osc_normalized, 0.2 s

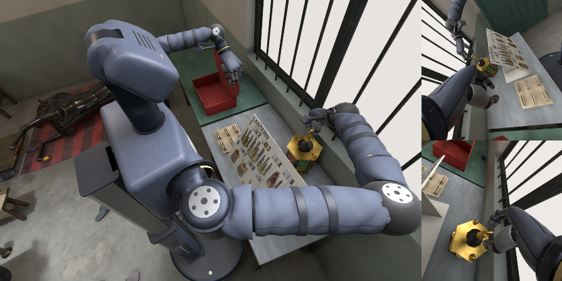R 593 -91 1058, 0 0 -100, 52 86 0, 40, tips 15 19 124, 24 74 125, 6 75 125, -10 40 66, -21 39 60. L 471 296 1128, 0 -7 -100, -1 100 -7, 7, tips 16 -31 125, 15 -62 126, 6 -44 75, -10 -40 66, -22 -39 60. Base. Camera 52 -373 1733, 21 57 -79, 85 -51 -14

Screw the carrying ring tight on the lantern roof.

[0.001, 0.003, 0.005, 0.003, 0.001, 0.471, 0.37, -0.003, 0.031, 0.003, 0.000, -0.030, 0.000, 0.000, -0.032, 0.000, 0.000, 0.000, 0.000, 0.000, 0.000, 0.000, 0.000, 0.000, 0.000, 0.000, 0.000, 0.000, 0.85, 0.000, 0.000, 0.000, 0.000, 0.000, 0.000, 0.000, 0.000, 0.000, 0.000, 0.000, 0.000, 0.000, 0.000, 0.000, 0.000, 0.000, 0.000]
